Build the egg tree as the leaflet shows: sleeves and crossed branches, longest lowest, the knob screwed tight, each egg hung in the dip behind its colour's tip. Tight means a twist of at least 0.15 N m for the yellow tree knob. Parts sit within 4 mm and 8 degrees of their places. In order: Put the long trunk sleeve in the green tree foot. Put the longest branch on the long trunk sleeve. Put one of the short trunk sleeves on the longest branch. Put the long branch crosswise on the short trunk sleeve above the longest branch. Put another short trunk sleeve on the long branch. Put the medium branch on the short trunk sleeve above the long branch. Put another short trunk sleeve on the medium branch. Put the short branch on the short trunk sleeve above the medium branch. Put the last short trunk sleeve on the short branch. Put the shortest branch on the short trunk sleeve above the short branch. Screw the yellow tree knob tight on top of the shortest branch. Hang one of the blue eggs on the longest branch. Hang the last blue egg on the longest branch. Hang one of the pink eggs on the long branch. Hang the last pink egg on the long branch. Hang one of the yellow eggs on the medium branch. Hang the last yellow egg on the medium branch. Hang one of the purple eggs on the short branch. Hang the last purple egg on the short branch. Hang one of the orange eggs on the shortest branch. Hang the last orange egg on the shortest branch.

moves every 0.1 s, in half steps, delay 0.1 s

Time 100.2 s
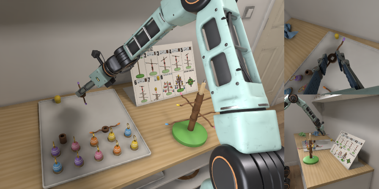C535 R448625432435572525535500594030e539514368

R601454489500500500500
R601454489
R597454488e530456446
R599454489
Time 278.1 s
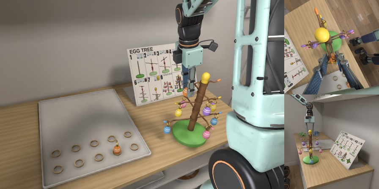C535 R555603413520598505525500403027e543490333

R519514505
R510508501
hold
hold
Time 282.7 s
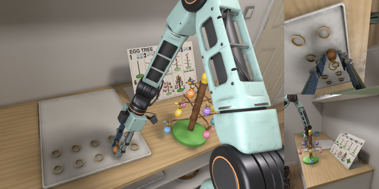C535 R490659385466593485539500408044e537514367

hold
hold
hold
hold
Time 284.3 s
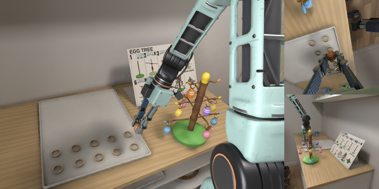C535 R511629388465593487537501407027e547496346

R585430515498502498500
R587428515498502498500
R585428515498502500500
R587428515498504500500
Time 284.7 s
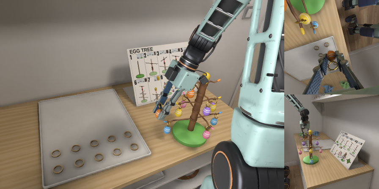C535 R529613391465593487535501406027e553490335

R587428515
R585428515
R585428515500502500500
R588432519498504500500
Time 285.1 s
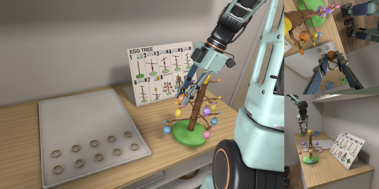C535 R547597394464593488534501406027e556488329

R589434524498504500500
R590446534
R595456543500502500500
R595472555500504500500
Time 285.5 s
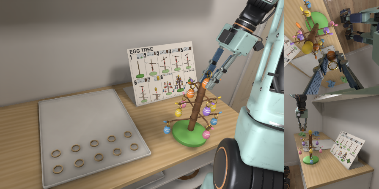C535 R567583399464593488531500405027e560489330

R591488564e544534567
R586504574500504500500
R581516577
R566530571
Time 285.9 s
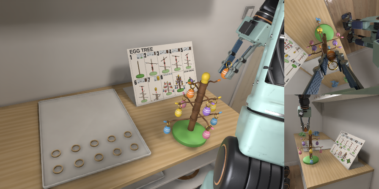C535 R586581413464592489529500404027e569496344

R548544558502502498500
R519560537
R495572517
R481570503
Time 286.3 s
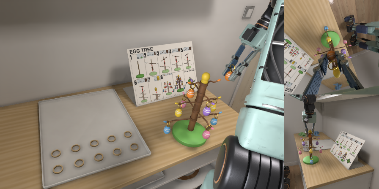C535 R594591423464593489528500404027e576506357

R480558497500502500500
R486534496
hold
R500500500
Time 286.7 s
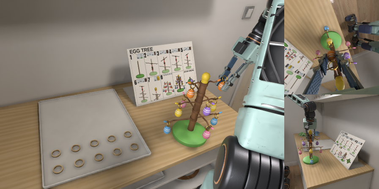C535 R591601423464593490527500404027e575507359

hold
R498502500
R483506493
R467512489
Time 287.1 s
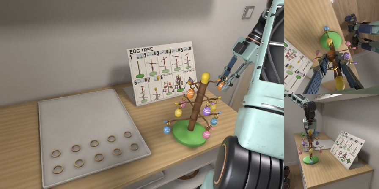C535 R591601423464593490527500404027e575507358

R461514488
R463514488
R469514491
R479514495
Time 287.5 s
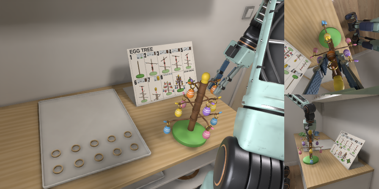C535 R584604420464593490527500404027e572505356

R490508497
hold
R500502500
hold
R500502500500498500517
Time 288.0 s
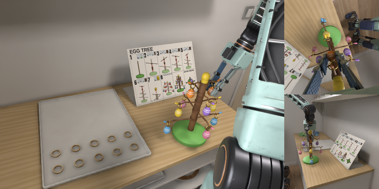C535 R581606420464593490527500404027e571504356

hold
R500500500500500500500
hold
hold
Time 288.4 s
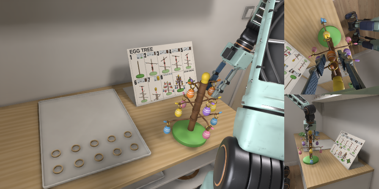C535 R581606420464593489528500404044e571504356

R502498500
R502494500
R508480503
R517460505
R530436503
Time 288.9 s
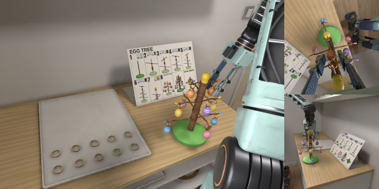C535 R582604420464593490527500404044e571504356

R541416496
R549412481
R553422468
R546440466
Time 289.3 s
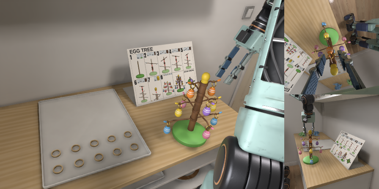C535 R590587419464593490527500404044e573502352

R534460473
R519480485
hold
hold
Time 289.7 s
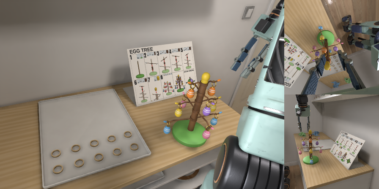C535 R597578413464593490527500404044e574499348

hold
hold
hold
hold
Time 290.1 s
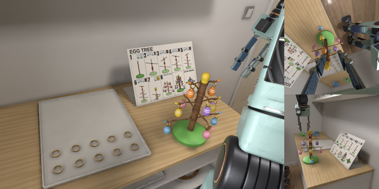C535 R597578413464593490527500404044e574500348

hold
hold
hold
hold
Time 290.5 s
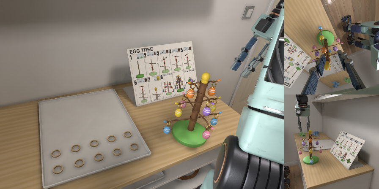C535 R597578413464593490528500404044e574500348

hold
hold
hold
hold
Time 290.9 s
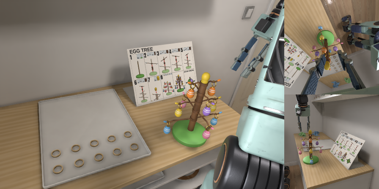C535 R597578413464593490528500404044e574500348

done
